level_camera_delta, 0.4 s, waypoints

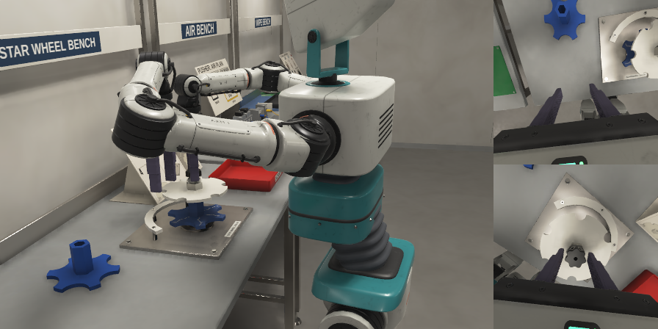R -172 450 1330, 0 100 0, -22 0 98, 57. L -202 363 1026, 0 100 0, 28 0 96, 66. Base. Camera 629, -1 31 95, 100 3 0

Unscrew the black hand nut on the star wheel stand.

R500500500500598500500 L500500500 B500500500
